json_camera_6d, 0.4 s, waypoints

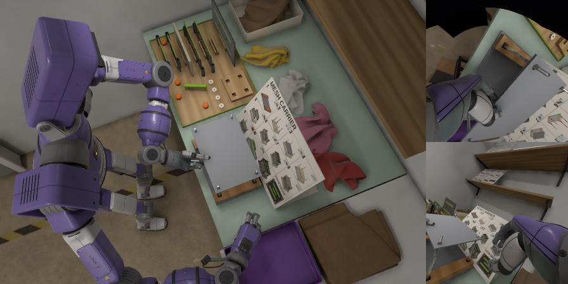R 110 264 1155, 14 -21 97, 52 -81 -26, 34, tips 15 23 124, 24 71 125, 6 71 125, -10 40 66. L -20 59 1324, 99 -4 -12, -12 -33 -94, 0, tips 14 -42 122, 21 -55 124, 4 -55 122, -10 -43 55. Base. Camera 1414, -5 -35 -94
{"right": {"position": [0.110, 0.264, 1.155], "rotation": [-0.841, -0.541, 0.004, 0.522, -0.813, -0.257], "gripper": 0.034, "thumb": [0.015, 0.023, 0.124], "index": [0.024, 0.071, 0.125], "middle": [0.006, 0.071, 0.125], "ring": [-0.010, 0.040, 0.066]}, "left": {"position": [-0.020, 0.059, 1.324], "rotation": [0.001, -0.943, 0.333, -0.122, -0.331, -0.936], "gripper": 0.000, "thumb": [0.014, -0.042, 0.122], "index": [0.021, -0.055, 0.124], "middle": [0.004, -0.055, 0.122], "ring": [-0.010, -0.043, 0.055]}, "base": [0.000, 0.000, 0.000]}

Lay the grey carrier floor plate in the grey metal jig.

{"right": {"position": [0.110, 0.264, 1.155], "rotation": [-0.841, -0.541, 0.004, 0.522, -0.813, -0.257], "gripper": 0.034, "thumb": [0.015, 0.022, 0.124], "index": [0.024, 0.071, 0.125], "middle": [0.006, 0.071, 0.125], "ring": [-0.010, 0.040, 0.066]}, "left": {"position": [-0.019, 0.082, 1.385], "rotation": [0.000, -0.940, 0.340, -0.102, -0.339, -0.935], "gripper": 0.000, "thumb": [0.018, -0.074, 0.103], "index": [0.019, -0.035, 0.113], "middle": [0.005, -0.041, 0.115], "ring": [-0.010, -0.043, 0.055]}, "base": [0.000, 0.000, 0.000]}
